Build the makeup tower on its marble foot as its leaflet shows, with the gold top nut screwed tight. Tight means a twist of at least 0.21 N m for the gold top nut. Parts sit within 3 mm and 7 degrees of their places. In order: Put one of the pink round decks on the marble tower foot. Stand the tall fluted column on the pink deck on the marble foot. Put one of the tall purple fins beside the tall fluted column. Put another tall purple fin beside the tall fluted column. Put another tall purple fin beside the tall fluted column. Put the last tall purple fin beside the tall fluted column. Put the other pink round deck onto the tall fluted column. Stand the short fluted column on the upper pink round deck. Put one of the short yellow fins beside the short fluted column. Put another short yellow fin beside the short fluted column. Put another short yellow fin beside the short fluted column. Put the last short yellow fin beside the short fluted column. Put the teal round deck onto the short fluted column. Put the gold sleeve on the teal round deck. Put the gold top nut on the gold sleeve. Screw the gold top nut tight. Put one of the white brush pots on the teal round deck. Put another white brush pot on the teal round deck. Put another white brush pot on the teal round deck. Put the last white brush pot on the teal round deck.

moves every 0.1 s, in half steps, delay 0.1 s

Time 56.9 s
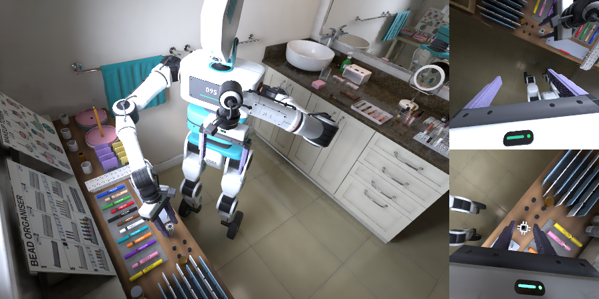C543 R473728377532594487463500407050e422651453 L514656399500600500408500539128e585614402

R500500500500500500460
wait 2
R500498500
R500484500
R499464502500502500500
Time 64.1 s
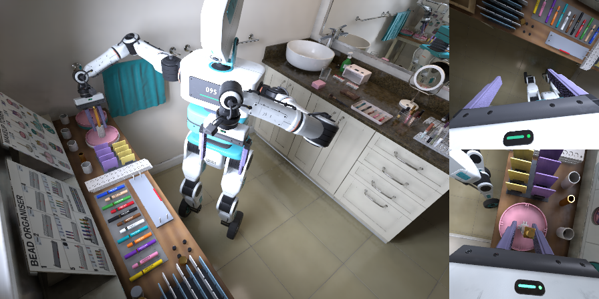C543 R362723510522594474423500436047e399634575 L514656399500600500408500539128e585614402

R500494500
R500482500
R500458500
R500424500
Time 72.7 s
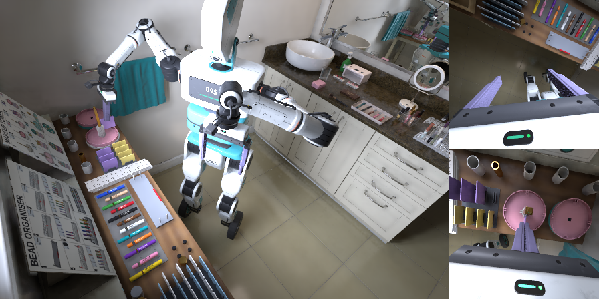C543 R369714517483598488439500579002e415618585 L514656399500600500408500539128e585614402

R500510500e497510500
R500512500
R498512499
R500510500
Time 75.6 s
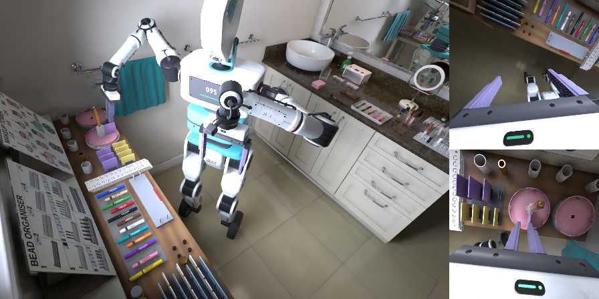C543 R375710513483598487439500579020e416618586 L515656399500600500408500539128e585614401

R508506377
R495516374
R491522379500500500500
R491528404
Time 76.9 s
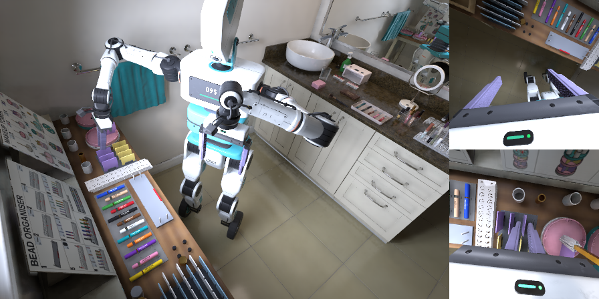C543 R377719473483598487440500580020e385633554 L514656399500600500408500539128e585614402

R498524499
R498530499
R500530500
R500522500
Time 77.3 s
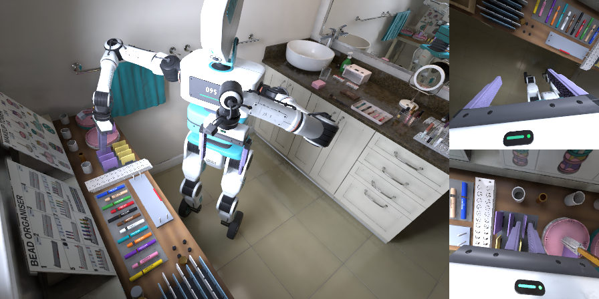C543 R377725472484598487440500580020e384634552 L514656399500600500408500539128e585614402

R500514500
hold
hold
hold
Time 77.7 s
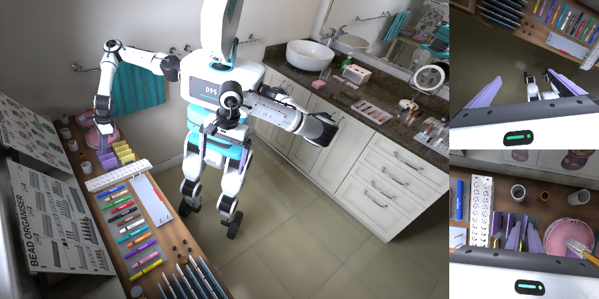C543 R377727472483598487440500580020e384635551 L514656399500600500408500539128e585614402

R500500500500500500480
hold
hold
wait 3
R500492500
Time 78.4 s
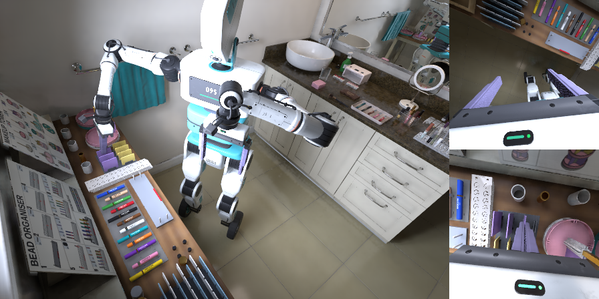C543 R377727472483598487440500580002e384635551 L514656399500600500408500539128e585614401

R500480500
R499464504500508500500
R498452509500522500500
R493444518500538500500
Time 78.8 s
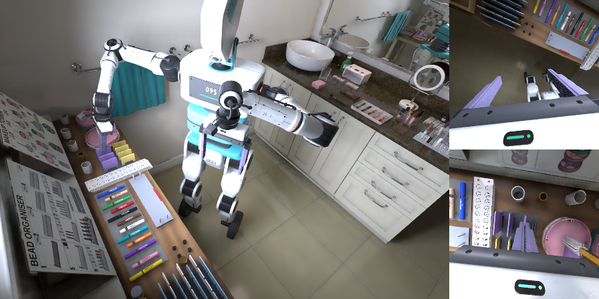C543 R377721473483598488444500583002e385633553 L514656399500600500408500539128e585614401

R489438530500556500500
R485440540501566498500
R484448544501570498500
R483454546503572500500e504504511
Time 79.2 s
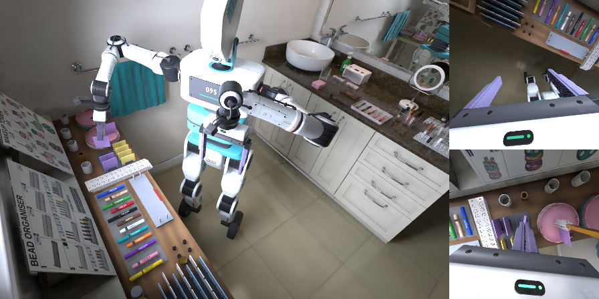C543 R374710479480598495478501597002e387631557 L514656399500600500408500539128e585614401

R485456547502572501500
R483458549502572501500
R484464554501572498500
R481476557501568498500
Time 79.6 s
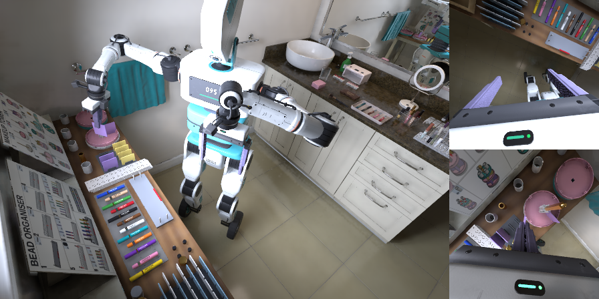C543 R371699490480598506533501595002e388631560 L514656399500600500408500539128e585614401

R480494562502564501500
R485516550502552501500
R493534528500534500500
R497536510500518500500
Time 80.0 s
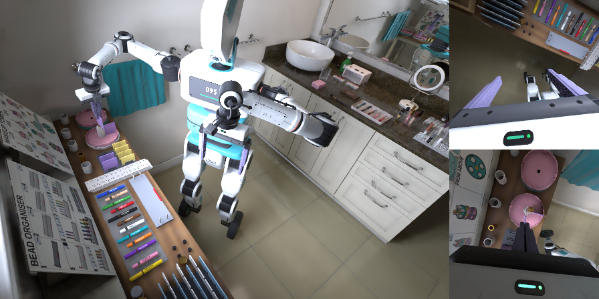C543 R367698502486598515573500569002e392629565 L514656399500600500408500539128e585614401

R499528502
R501516498500502500500
R500508500
R500504500
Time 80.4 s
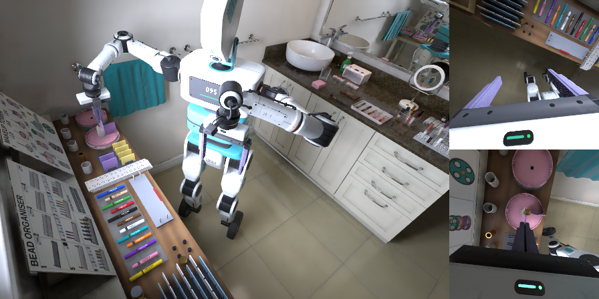C543 R367704503487598516578500562002e392629565 L514656399500600500408500539128e585614401

hold
hold
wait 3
R501502498
R500504497
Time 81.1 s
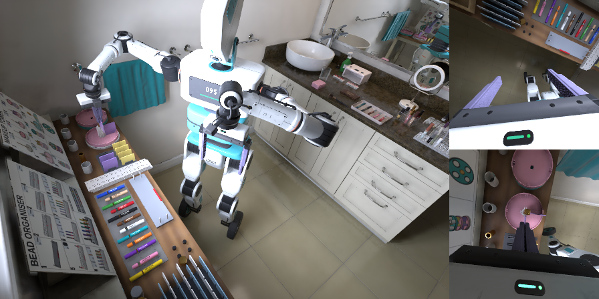C543 R367705503487598516578500562002e392629565 L514656399500600500408500539128e585614402

R500506497
R501508498
R502510501
R500512500
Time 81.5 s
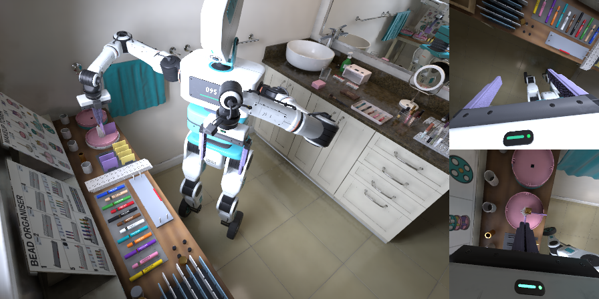C543 R367707503487598516578500562002e391629564 L514656399500600500408500539128e585614402

R499512502
R500510500
R500510500
R500510500
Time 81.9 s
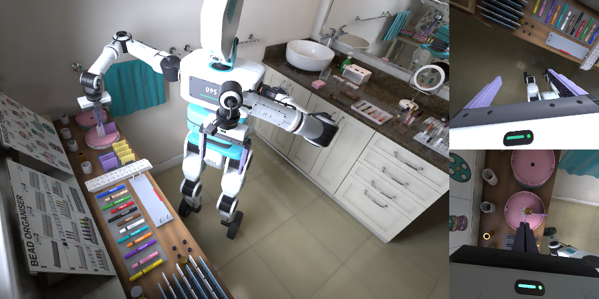C543 R367709503487598516578500562002e391629564 L514656399500600500408500539128e585614402

R500512500
R500512500
R499510502
R500510500
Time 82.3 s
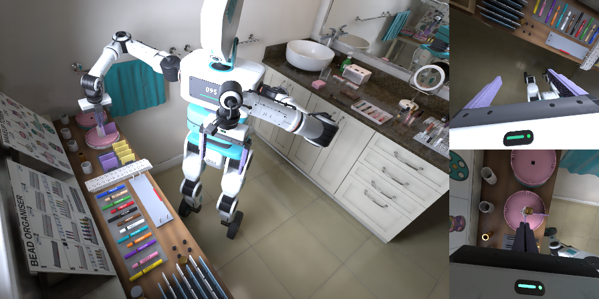C543 R367711503487598516578500562002e391629564 L514656399500600500408500539128e585614402

R500512500
R500512500
R500510500
R500510500
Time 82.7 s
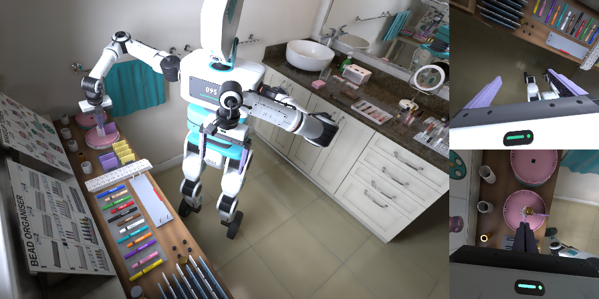C543 R367714503487598516578500562002e390629563 L514656399500600500408500539128e585614402

R500512500
R500512500
R500510500
R500510500
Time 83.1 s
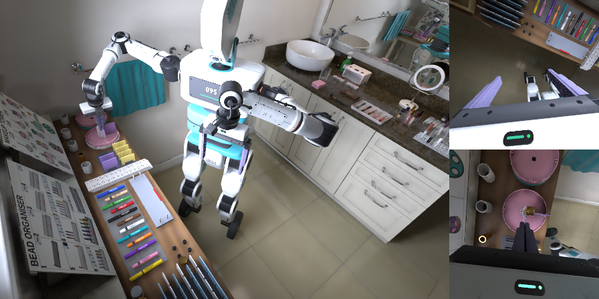C543 R367716503487598516578500562002e390629563 L514656399500600500408500539128e585614402

R500510500
R499510502
R499512502
R500512500
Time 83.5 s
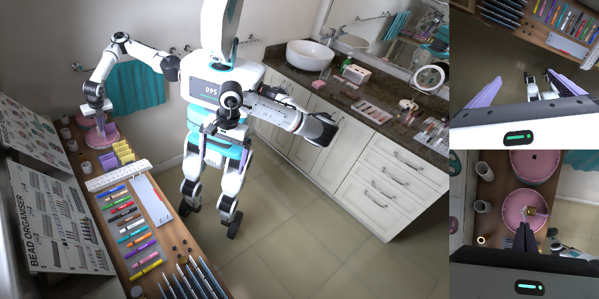C543 R367719503487598516578500562002e390629562 L514656399500600500408500539128e585614402

R500510500
R500510500
R500512500
R500512500
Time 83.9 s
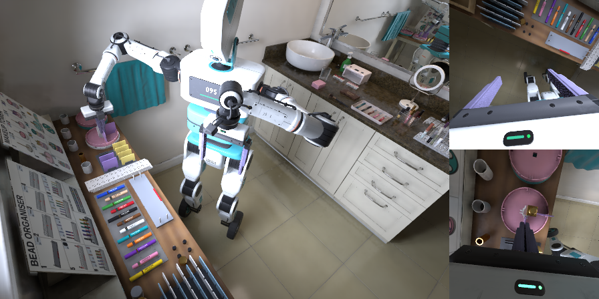C543 R367721503487598516578500562002e389629561 L514656399500600500408500539128e585614402

R500510500
R500506500
hold
hold
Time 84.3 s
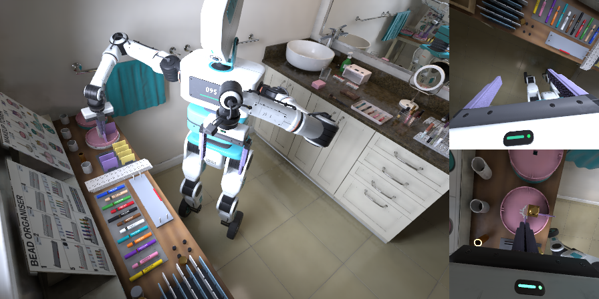C543 R367723503487598516578500562002e389630561 L514656399500600500408500539128e585614402

R500500500500500500518
hold
hold
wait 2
R501490498
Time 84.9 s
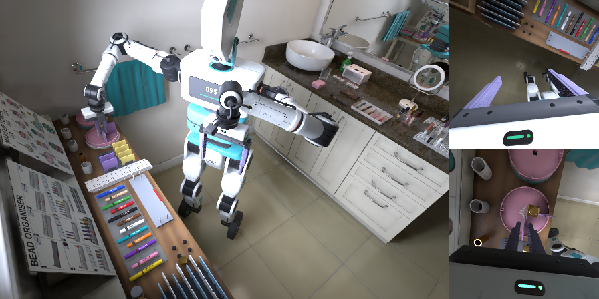C543 R367723503487598516578500562020e389630561 L514656399500600500408500539128e585614402

R501474498
R501460496500492500500e507500511
R502450491500480500500e509506515
R509448474500462500500e503502505
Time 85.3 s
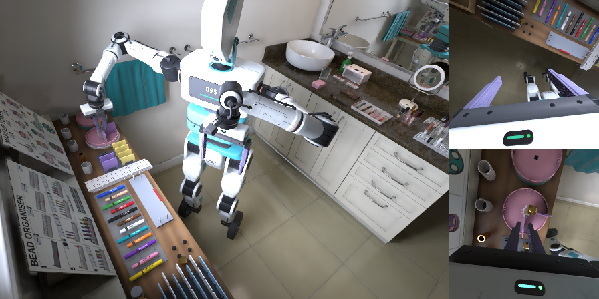C543 R367717502486598516575500566020e390629562 L514656399500600500408500539128e585614401

R519450451500444500500e493504489
R525462438503432500500
R526474433500428500500
R527486432500428500500
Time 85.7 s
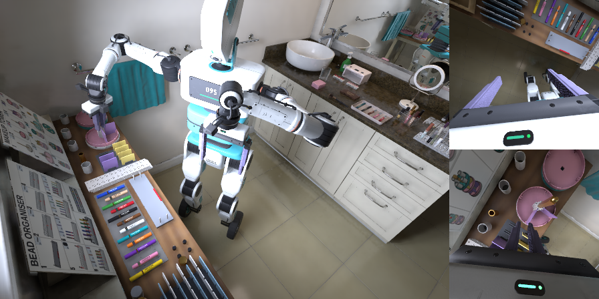C543 R371707491481598508539500592020e389631561 L514656399500600500408500539128e585614402

R529494433500428500500
R529502433498428499500
R530508432498428499500
R530520432500430500500
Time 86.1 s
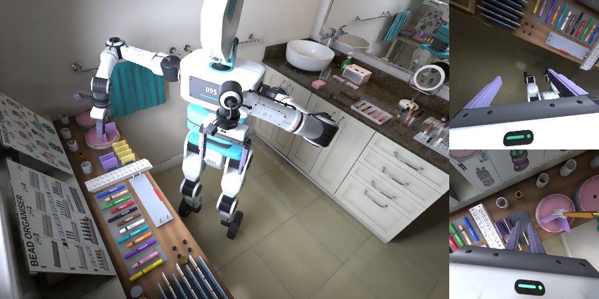C543 R378706476479598497484500599020e385633554 L514656399500600500408500539128e585614402

R529536433500434500500
R522546454498448499500
R512548476497466500500
R504538493497484500500
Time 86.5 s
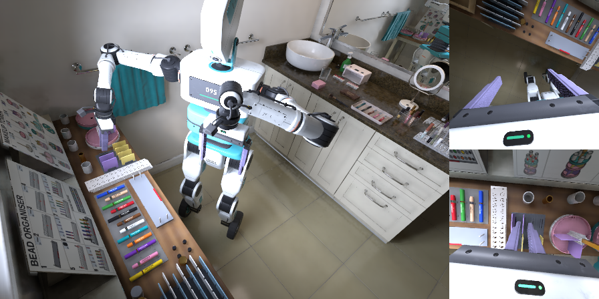C543 R383716464483598488441500581020e382637545 L514656399500600500408500539128e585614402

R501524498
R500514500500500500500
R500508500
hold
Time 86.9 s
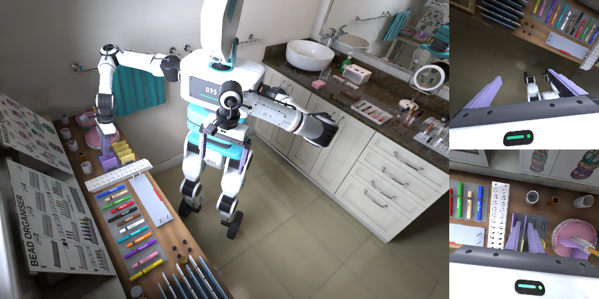C543 R384719464483598487439500580020e381638544 L514656399500600500408500539128e585614402

hold
R496510505
R494522508
R494530508
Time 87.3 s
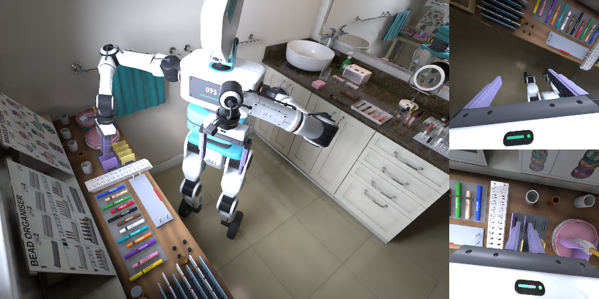C543 R383721464483598487440500580020e381638545 L514656399500600500408500539128e585614402

R497530503
R500524500
R500514500
R500506500
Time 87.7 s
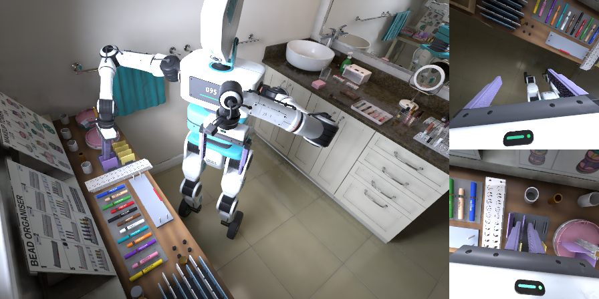C543 R383727465483598487440500580020e381639544 L514656399500600500408500539128e585614402

hold
hold
R500498500500500500480
hold
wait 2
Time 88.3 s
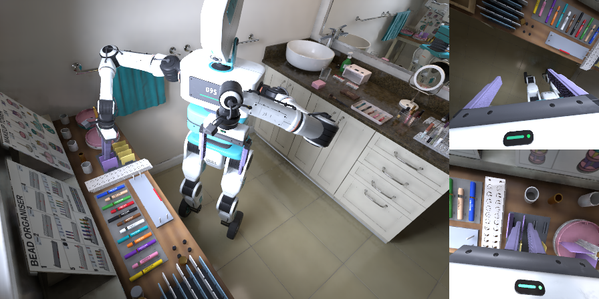C543 R383727465483598487440500580020e381639544 L514656399500600500408500539128e585614402

hold
hold
R500498500
R500486500
R497470500
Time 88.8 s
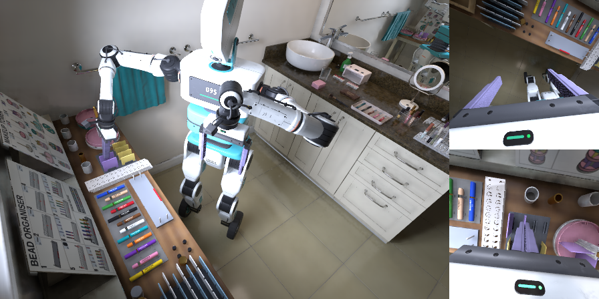C543 R383727465483598487440500580002e381639544 L514656399500600500408500539128e585614402

R485454506500490500500
R466442513500476500500
R443434531501460498500
R429430548501444498500e531470569
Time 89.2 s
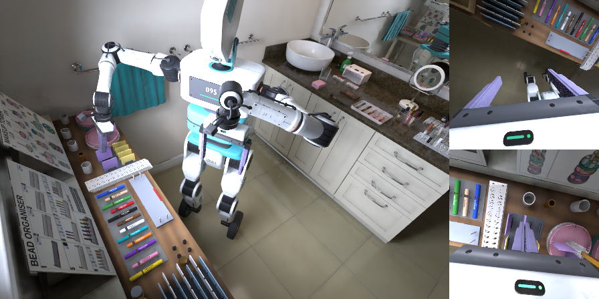C543 R377715467485598485430500571002e384633553 L514656399500600500408500539128e585614402

R426432561500434500500e538474570
R433438569500430500500e537482562
R442444574500428500500
R448450579500426500500
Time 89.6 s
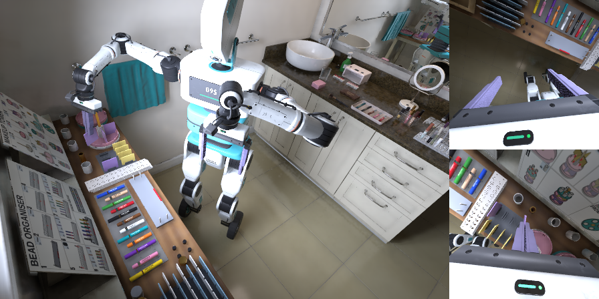C543 R363702479493598480406500535002e391630564 L514656399500600500408500539128e585614402

R455454587502426501500
R462458593502426501500
R476472599502432501500e522500526
R488492599500440500500e526502529
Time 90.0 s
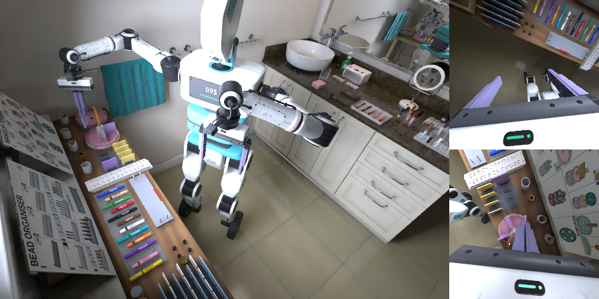C543 R353692498505598479402500480002e397627571 L514656399500600500408500539128e585614402

R507522583500448500500e525498526
R517548561502460501500e522498521
R515556533502472501500e514506514
R508550512500484500500
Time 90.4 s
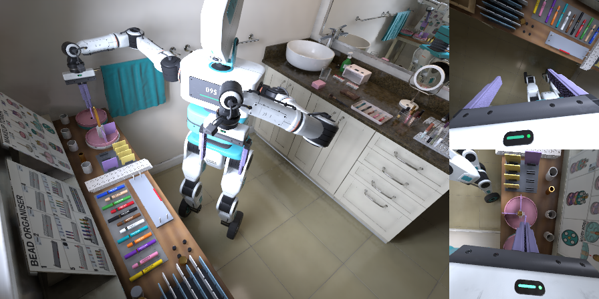C543 R354697518512598483418500442002e403628578 L514656399500600500408500539128e585614402

R503536503500492500500
R500522500502498501500
R500510500
R500506500
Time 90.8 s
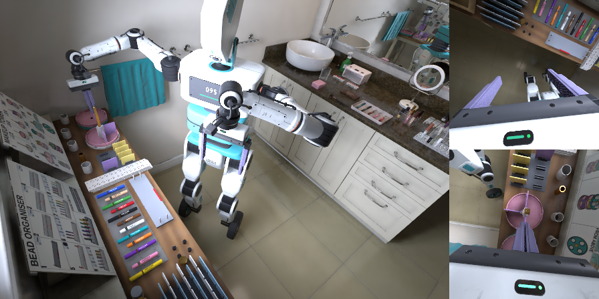C543 R355704518513598483422500438002e403628578 L514656399500600500408500539128e585614401

hold
hold
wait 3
R500502500
R497504503500498500500
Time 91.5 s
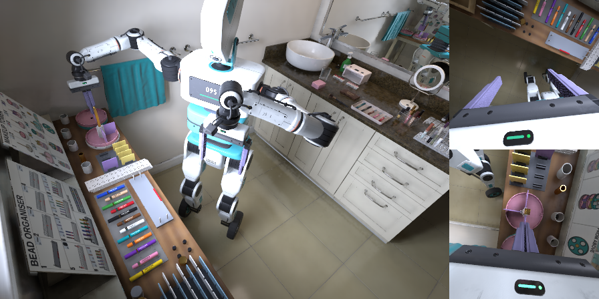C543 R355705518513598484422500438002e403628578 L514656399500600500408500539128e585614402

R497506503
R499508502
R499510502
R500512500
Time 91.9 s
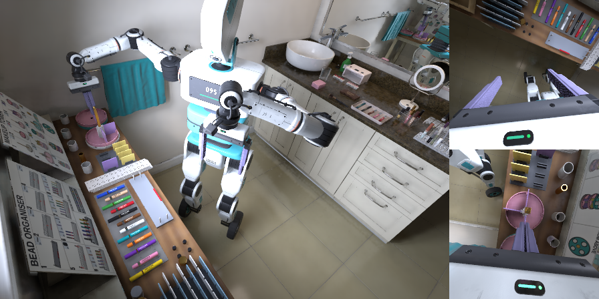C543 R354706519513598484422500437002e402629577 L514656399500600500408500539128e585614402

R500512500
R500512500
R500510500
R501510498
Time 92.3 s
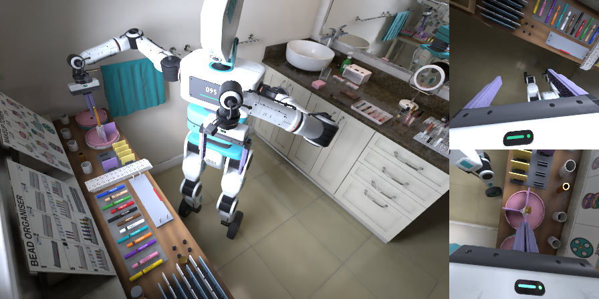C543 R354709519513598484422500437002e402629577 L514656399500600500408500539128e585614402

R501512498
R500512500
R500510500
R500510500
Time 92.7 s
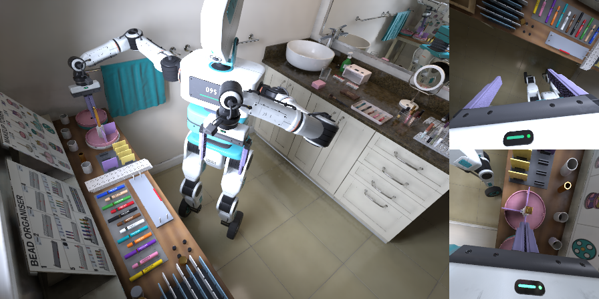C543 R354711519513598484422500437002e402629577 L514656399500600500408500539128e585614402

R500512500
R500512500
R500510500
R500510500
